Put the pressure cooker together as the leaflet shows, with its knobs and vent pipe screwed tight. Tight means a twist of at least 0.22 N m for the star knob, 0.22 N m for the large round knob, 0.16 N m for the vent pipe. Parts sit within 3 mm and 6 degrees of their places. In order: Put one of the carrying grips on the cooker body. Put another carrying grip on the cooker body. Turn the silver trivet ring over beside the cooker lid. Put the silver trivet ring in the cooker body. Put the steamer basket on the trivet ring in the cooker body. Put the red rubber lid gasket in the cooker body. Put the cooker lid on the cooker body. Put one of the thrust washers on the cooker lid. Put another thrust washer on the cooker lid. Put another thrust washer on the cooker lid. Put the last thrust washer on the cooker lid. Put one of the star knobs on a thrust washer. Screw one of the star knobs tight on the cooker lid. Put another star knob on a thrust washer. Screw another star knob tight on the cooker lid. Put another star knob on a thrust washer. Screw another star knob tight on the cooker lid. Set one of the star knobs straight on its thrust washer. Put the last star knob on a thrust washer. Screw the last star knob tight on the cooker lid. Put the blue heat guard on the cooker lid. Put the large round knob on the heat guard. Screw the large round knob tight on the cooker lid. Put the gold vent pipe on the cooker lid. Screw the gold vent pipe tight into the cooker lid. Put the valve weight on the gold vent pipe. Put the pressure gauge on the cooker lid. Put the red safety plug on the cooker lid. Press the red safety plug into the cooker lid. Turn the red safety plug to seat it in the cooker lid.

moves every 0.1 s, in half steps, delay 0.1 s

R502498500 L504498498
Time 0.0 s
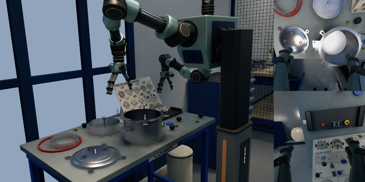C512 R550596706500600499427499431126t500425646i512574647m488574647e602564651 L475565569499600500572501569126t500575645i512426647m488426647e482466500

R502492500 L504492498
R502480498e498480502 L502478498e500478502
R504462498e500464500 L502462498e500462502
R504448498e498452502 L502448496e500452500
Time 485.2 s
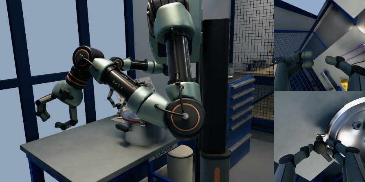C512 R470590579500600501600500499026t500478645i512522646m488521646e546540603 L433562426442581504581559495025t500522630i512480631m488480630e530552393

R502514500t500509497i500493499m500493498
R502514500
Rt500509497
Rt500509497i500492498m500493498
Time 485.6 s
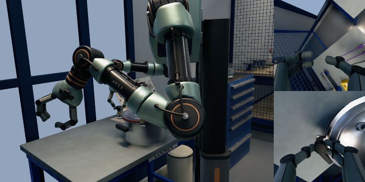C512 R469593579501600501600499499021t500481644i512520646m488519646e547542600 L433562426442581504581559495025t500522630i512480631m488480630e530552393

hold
hold
R502500498500514500500t500509497i500493498m500493498
R502498498500532500500t500509497i500493498m500494498
R502498500500566500500
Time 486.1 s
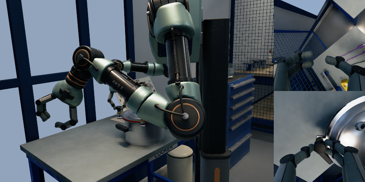C512 R470593579501600501600499495023t500480645i512521646m488520646e547542600 L433562426442581504581559495025t500522630i512480631m488480630e530552393

R502500500500600500500
R502500500500618500500t500508497i500493498m500494499
R504500500500620500500t500509497
R504500500500618500500t500510497i500492498m500493499
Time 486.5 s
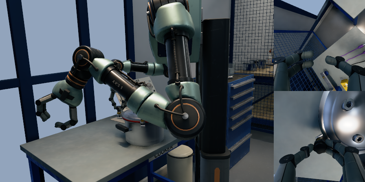C512 R469593580501600501578499437026t500478646i512522647m488521646e547542601 L433562427442581504581559495025t500522630i512480631m488480630e530552393

R504500498500620500500t500512496m500492498
R504500498500618500500i500491498
R504500498500618500500
R504502498500620500500i500492498
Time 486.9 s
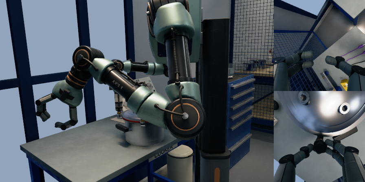C512 R470593581501600499504499400026t500478646i512522647m488521647e547541601 L433562427442581504581559495025t500522630i512480631m488480630e530552393

R504502498500618500500
R504500496500618500500
R504500496500620500500
R504502496500620500500
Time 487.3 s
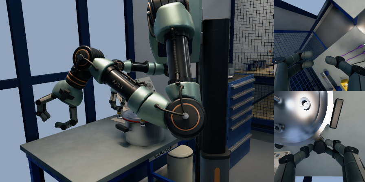C512 R471593581500600499426499432026t500478646i512522647m488521646e547541601 L433562426442581504581559495025t500522630i512480631m488480630e530552393

R504500496500618500500
R505500494500618500500
R503502494500620500500
R503500494500620500500
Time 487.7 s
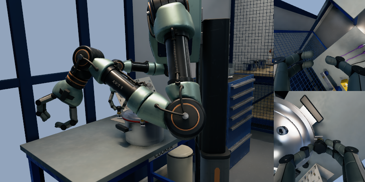C512 R472593581499600499401499511026t500478645i512522647m488521647e548541601 L433562427442581504581559495025t500522630i512480631m488480630e530552393

R500500496498620500500
R500500496498618500500
R500500496500618500500
R500500496500620500500
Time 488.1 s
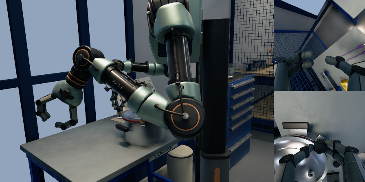C512 R472593579499600500444500583026t500478645i512522647m488521647e547541601 L433562427442581504581559495025t500522630i512480631m488480630e530552393

R498500496500618500500
R500500498500618500500
R500500498500618500500
R500500498500620500500
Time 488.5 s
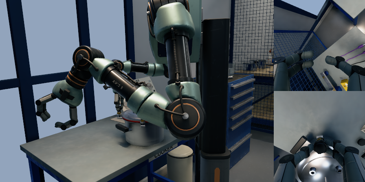C512 R471593578499600501526499596026t500479645i512523647m488522647e547542600 L433562427442581504581559495025t500522630i512480631m488480630e530552393

R500500500500612500500
R500500500500570502500
R502500498500526502500
R502500498
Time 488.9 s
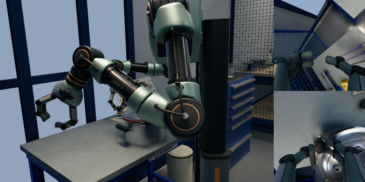C512 R470593579500600501584499554026t500479645i512523647m488522647e547542600 L433562426442581504581559495025t500522630i512480631m488480630e530552393

hold
Rt500508498i500493498m500493499
Rt500503499i500497499m500498499
R502498498500496500500t500499500i500501500m500501500
R502500498500494500500t500498500i500502500m500502500
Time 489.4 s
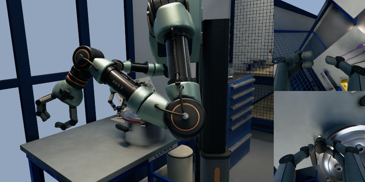C512 R470593578500600502585500553028t500478646i512523647m488522647e547542600 L433562426442581504581559495025t500522630i512480631m488480630e530552393

R502500498500486500500t500497500i500503500m500503500
R502498498500450500500t500496500i500504500m500504500
R504498498500408500500t500495500i500505500m500505500
R504498498500388500500t500496500i500503500
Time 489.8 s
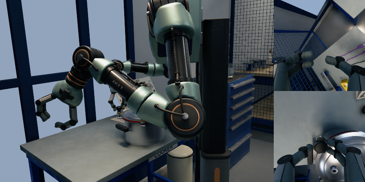C512 R470593578499600501569499572035t500474646i512527647m488526647e547542599 L433562426442581504581559495025t500522630i512480631m488480630e530552393

R504498498500386500500i500501500m500502500
R504498500500384500500
R506498501500384500500
R506498503500384500500
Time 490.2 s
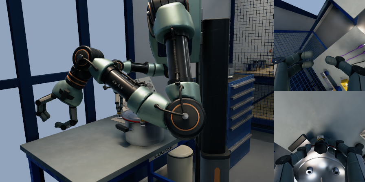C512 R472593578499600501493499600041t500471646i512529647m488529647e547542599 L433562426442581504581559495025t500522630i512480631m488480630e530552393

R504498500500384500500
R502498500500384500500
R502498500500384500500
R502498502500384500500
